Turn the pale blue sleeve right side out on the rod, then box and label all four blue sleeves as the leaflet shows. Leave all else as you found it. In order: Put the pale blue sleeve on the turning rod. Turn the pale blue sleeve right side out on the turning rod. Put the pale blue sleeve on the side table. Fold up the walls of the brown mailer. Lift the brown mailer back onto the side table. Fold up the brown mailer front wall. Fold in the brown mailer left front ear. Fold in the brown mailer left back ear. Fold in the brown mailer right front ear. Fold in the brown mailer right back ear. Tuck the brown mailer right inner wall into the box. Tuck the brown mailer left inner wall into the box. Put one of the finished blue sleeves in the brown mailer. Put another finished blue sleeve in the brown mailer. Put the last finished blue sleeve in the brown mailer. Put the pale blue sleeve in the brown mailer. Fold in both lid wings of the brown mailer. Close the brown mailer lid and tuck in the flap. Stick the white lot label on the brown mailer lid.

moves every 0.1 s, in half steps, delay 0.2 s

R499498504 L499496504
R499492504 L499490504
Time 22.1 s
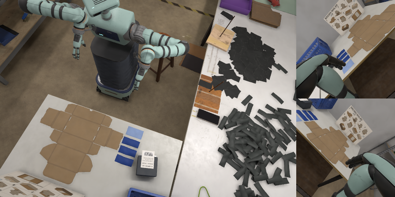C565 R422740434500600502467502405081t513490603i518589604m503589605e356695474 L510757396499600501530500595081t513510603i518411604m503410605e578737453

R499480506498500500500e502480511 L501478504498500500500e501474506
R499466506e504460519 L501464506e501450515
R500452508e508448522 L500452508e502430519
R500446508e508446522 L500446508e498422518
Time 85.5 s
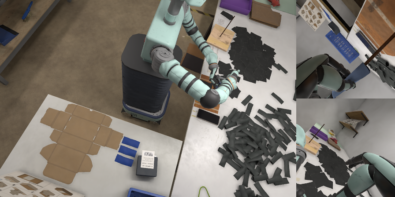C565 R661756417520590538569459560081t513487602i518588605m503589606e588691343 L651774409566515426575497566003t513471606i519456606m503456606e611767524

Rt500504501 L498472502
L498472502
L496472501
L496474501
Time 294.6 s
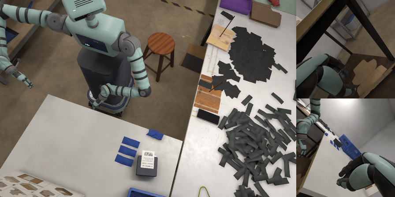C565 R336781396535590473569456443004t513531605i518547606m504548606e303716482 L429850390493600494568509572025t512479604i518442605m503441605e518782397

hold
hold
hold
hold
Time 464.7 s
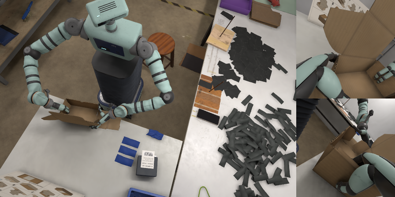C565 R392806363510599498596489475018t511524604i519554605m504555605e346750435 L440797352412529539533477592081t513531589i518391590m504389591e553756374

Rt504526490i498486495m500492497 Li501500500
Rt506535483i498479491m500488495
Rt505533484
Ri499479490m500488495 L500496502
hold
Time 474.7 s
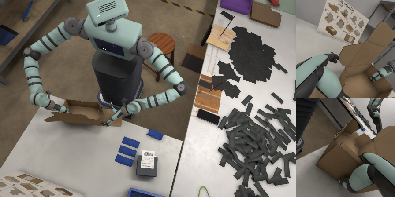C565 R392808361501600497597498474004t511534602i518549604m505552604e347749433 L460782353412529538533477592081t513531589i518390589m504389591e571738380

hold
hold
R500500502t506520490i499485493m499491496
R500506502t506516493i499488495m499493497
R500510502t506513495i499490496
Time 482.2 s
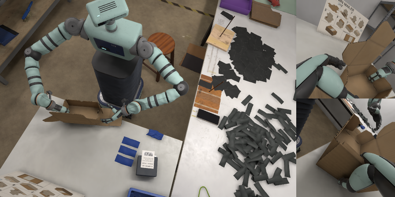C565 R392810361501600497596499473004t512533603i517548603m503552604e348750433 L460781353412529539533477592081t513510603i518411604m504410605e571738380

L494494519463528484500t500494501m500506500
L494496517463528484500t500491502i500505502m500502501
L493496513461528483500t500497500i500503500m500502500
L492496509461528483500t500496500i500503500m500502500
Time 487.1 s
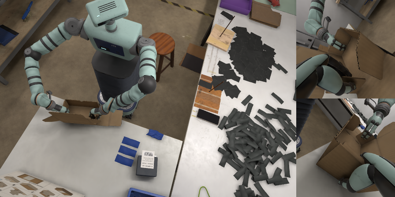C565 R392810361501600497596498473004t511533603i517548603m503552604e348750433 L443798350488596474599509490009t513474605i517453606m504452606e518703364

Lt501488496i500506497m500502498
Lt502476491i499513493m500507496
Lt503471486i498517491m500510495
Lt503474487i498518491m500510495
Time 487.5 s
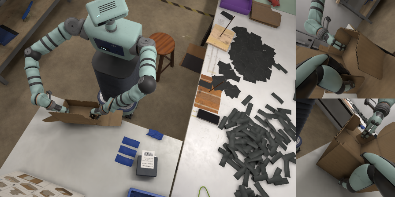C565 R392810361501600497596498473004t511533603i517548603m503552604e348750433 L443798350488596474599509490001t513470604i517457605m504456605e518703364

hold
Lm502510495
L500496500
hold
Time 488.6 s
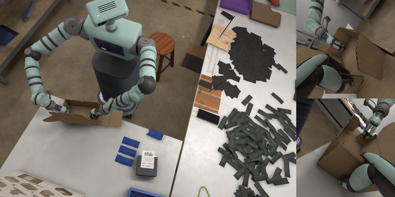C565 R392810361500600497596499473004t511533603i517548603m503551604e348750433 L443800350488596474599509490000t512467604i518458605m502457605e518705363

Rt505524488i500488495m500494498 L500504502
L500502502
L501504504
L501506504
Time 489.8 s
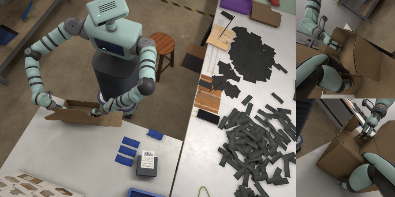C565 R392810361499600497596500473004t512532603i518547604m503551604e348749433 L443803351488596473599510490000t512468604i518458605m501458604e518706363

L502506502
Lt503480491i499514493m503508496
L502504502t501493498i499505498m501503499
R500504502500500498500 Lt500501500i500499500m499500500
R500504502500500500500 L502502502t500501500i501499500m498499500
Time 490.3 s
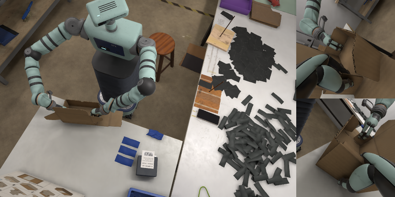C565 R392810361499600497596500473004t512532603i518547604m503551604e348749433 L443803351488596473599510490000t512468604i517458605m503458604e518706363

R499506504502500500500 L502502500t501499500i501500500m499500500
R499506504502500500500 L504498501t501500500i501500500m500500499
R501506504500500502500 L504496501t501502499i500497499m499497499
L502494500t501508500i500489500m499489500
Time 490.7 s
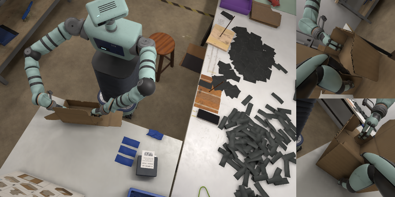C565 R392810361497600497596502473004t512533603i518548604m503551604e348749432 L444803351488596474599509490001t512470604i518457605m501456605e518706363

L502494500t501515500i500483501m500483500
L502494500t500517500i500481501m501482501
Lt500517500i500481500m501483501
Lt500517500i500482500m502483501
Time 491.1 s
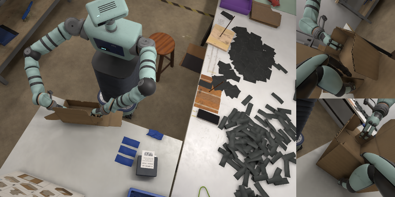C565 R392810361496600497596503473004t512533603i518548604m503551604e348749433 L444803351488596474599509490019t512478604i518447605m500446604e519706363

Lt500510500
Lm502493500
L502498502
L503496513508500500500
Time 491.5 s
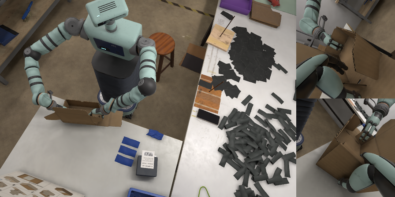C565 R392810361496600497596503473004t512533603i518548604m503551604e348749433 L444802351488596474599509490060t512497605i518425606m502425606e519706363

L505492526519498498500
L506490532525498497500
L507490532525500499500
L509492533525500499500
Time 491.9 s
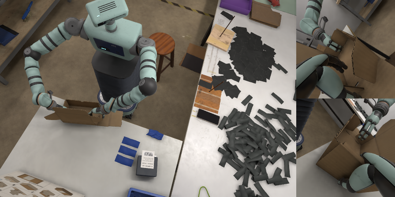C565 R392810361496600497596503473004t512533603i518548604m503551604e348749433 L445802354489597480599509492063t512498604i518423605m504423605e520705363

L507492532525500499500t500497500i500501500m500502500
L501494523516500499500t500494500i500504500m500505500
L498498510t500493500i500506500m500506500
L495500503t500489500i500510500m500510500
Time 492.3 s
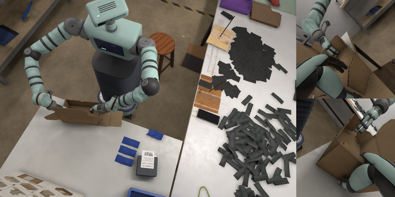C565 R392810361496600497596503473004t512533603i518548604m503551604e348749433 L446800362490600500599510494061t512497604i518424605m504424605e524706363

L495498503t500488500i500511500m500512500
L495496503t500489500i500512500m500512500
L495496503t500497500i500505500m500505500
L494498501t500498500i500506500m500506500
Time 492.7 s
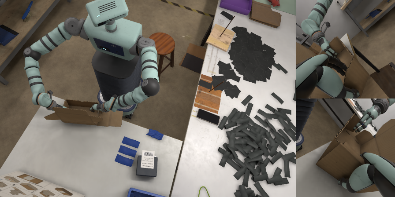C565 R392810361496600497596503473004t512533603i518548604m503551604e348749433 L445801363490600502599510494037t512485604i518435606m504436605e523706363

L494498501t500497500i500506500m500505500
Li500506500m500506500
Lt500495500i500506500m500506500
Lt500495500i500506500m500506500
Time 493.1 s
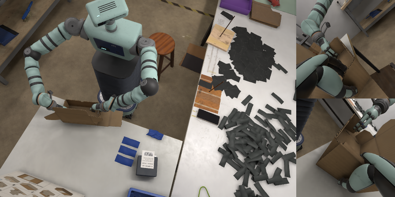C565 R392810361496600497596503473004t512533603i518548604m503551604e348749433 L444801363490600502599510494025t512482605i518444606m504444606e522706363

Lt500495500i500506500m500506500
Lt500495500i500506500m500506500
Lt500494500i500507500m500506500
Lt500494500i500507500m500506500
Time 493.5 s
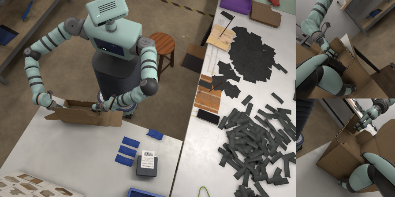C565 R392810361496600497596503473004t512533603i518548604m503551604e348749433 L444801363490600502599510494014t512477605i518451606m504451606e522706363

Lt501498499m500503499
Lt501494498i499505498
Lt502485494i499509495m500503497
Lt503475489i499513492m500507496
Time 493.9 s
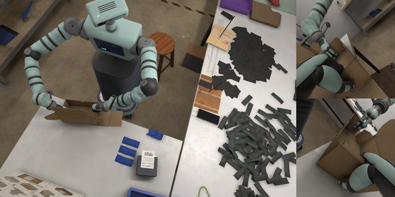C565 R392810361496600497596503473004t512533603i518548604m503551604e348749433 L444801363490600502599510494002t512473604i518458605m504457605e522706363

Lt504473487i499515491m500507496
L500502502t503473488i498517490m501507497
Rt506524488i499489495m500493497 L500510500t503475488
R501506504502500500500 L500512500m501508496
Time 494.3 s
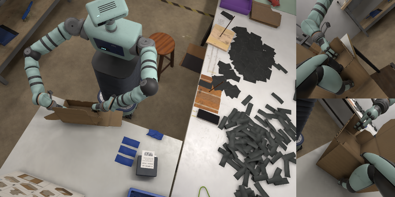C565 R392810361497600497596502473004t512533603i518548604m503551604e348749433 L444801363490600502599510494000t512469603i517459605m503459603e522707363

L502512498
hold
L501510496
hold
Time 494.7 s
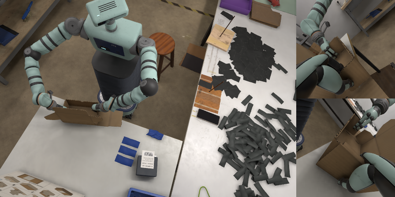C565 R392810361496600497596503473004t512533603i519548604m503551604e348749432 L444802362490600501599510494000t513468603i518459605m506459604e522708362

L500502500
L502504498m498509495
L502506498
hold
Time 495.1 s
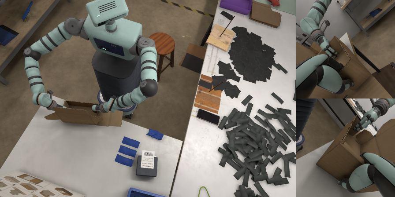C565 R392810361496600497596503473004t512533603i519548604m503551604e348749432 L444802362490600502599510494000t513468603i518459605m506458604e522708362

L500504500i497517491m498510494
L500506500
hold
R500504502 L502506498t503476489m502509495
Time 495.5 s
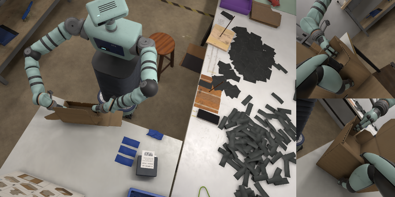C565 R392810361496600497596503473004t512533603i519548604m503551604e348749432 L444803362490600502599510494000t513468603i518459605m504459604e522709362

hold
hold
Rt505522489
R500510502t505520491i498491496m501494497
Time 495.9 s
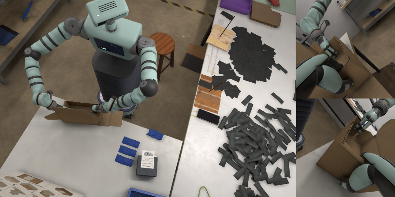C565 R392810361496600497596503473004t512533603i519548604m503551604e348749432 L444803362490600502599510494000t513469603i518460605m502459604e522709362

R500514502t505519492i498492497
R500520502t505518493m500495498
R500522502t505517493i499493497
R500524502t503517493m500496498
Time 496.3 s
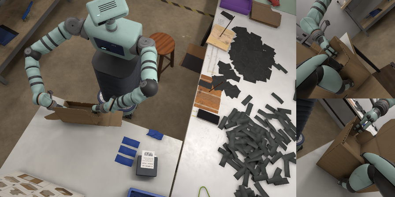C565 R392810361496600497596503473005t512532603i518547603m503551604e348749432 L444803362490600502599510494000t513469603i518460605m502459604e522709362

Rm501496499 Lm503509494
R498524502t503516493m501497499
R498526502
Rt503516494
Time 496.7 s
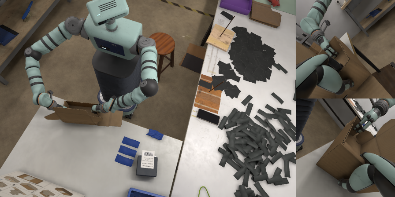C565 R392810361496600497596503473005t511532603i518547603m503551604e348749432 L444803362490600502599510494000t513469603i518460605m502460604e522709362

hold
hold
hold
Lt502475488m503510493
hold
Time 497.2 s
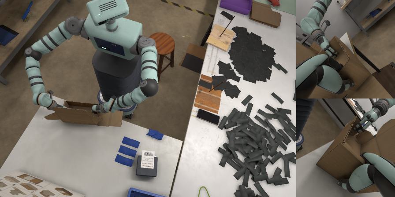C565 R392811361496600497596503473005t511531603i518547603m504550603e348749432 L444803362490600502599510494000t513469603i518460605m502460603e522709362

hold
L500500500
L500498500
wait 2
R497522503496500499500t504518493m500497499
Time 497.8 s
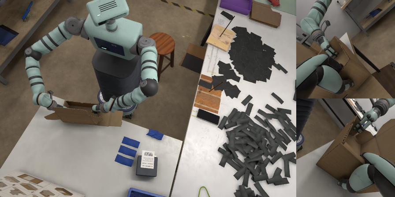C565 R392811361497600497596502473005t511531603i518547603m504550603e348749432 L444802362490600502599510494000t513469603i518459605m503460603e522709362

R497518503490500500500 Lt501476489
R497516503483500503500i499493498
R499514506479500502500m500496499
R499514506478500499500 L500500502
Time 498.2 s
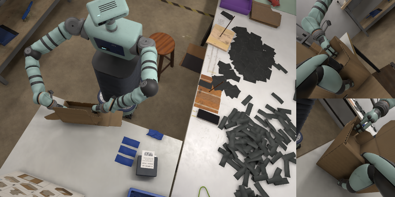C565 R392810361496599490596502473005t512531603i517547603m504551604e347750435 L444802362490600502599510494000t512469603i518459605m503460603e522709362

R497514503478500499500
R497514503477500501500
R497514503477500501500 Lm502511493
R497514503482500500500
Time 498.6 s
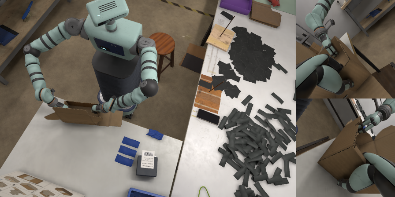C565 R392810361494597476596499473005t512531604i517547603m503551604e344751440 L444802362490600502599510494000t512469604i518459605m503460603e522708362

R497514503
R497514503491498496500
hold
R497514503492498498500
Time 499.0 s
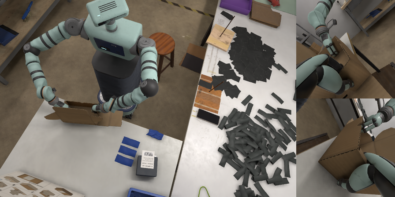C565 R392810361494596471596498472005t512531604i517547603m503550604e343751442 L444802362490600502599510494000t512469604i518459605m503460604e522708362

hold
hold
R497518503
R497522503
R497524503
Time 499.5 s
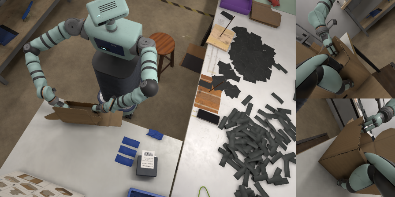C565 R392810361493595471596499472005t512531604i517547603m503550604e343751442 L444802362490600502599510494000t512469604i518459605m503460604e522708362

hold
R497526503
hold
R495528503
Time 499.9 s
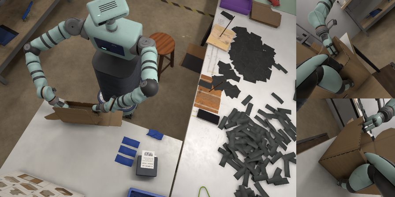C565 R392810361493595471596499472005t512530604i517547603m503550604e343751442 L444802362490600502599510494000t512469604i518459605m503460604e522709362

Lm501511492
hold
R495526503
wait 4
R497524503t501510497i500497499m500498499 L500498500t500487496i498509496m500506496
R497518503t500501500i500499500m500499500 L502498500t499500500i500501500m500501500
